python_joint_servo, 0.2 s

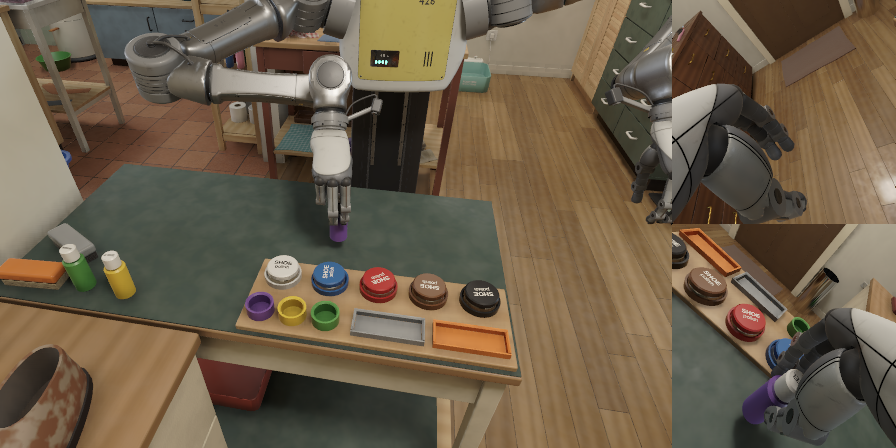R joints 62 59 -74 138 35 -87 93, 552 -147 890, 2 0 -100, 100 2 2, 26, tips 15 30 134, 25 73 135, 6 72 135, -11 46 60. L joints 98 96 -122 131 41 -43 85, 565 401 922, 0 0 -100, -100 -9 0, 42, tips 14 -21 134, 25 -80 135, 7 -80 135, -12 -81 131. Torso joints 650. Base. Camera 1193 -137 1376, -78 -2 -63, -2 100 0
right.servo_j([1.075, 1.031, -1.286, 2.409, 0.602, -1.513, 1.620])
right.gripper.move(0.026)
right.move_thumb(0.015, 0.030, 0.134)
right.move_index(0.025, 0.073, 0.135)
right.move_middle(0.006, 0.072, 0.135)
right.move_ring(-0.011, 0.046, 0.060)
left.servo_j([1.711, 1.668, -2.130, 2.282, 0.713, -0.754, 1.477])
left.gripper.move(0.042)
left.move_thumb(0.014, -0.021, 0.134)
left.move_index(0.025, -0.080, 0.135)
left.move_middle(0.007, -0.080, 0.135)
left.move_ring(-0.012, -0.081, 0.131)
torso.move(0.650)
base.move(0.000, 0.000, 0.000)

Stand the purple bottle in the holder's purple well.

right.servo_j([1.107, 1.074, -1.242, 2.378, 0.680, -1.473, 1.567])
right.gripper.move(0.012)
right.move_thumb(0.015, 0.047, 0.129)
right.move_index(0.024, 0.064, 0.133)
right.move_middle(0.006, 0.065, 0.133)
right.move_ring(-0.011, 0.045, 0.060)
left.gripper.move(0.043)
left.move_thumb(0.013, -0.021, 0.134)
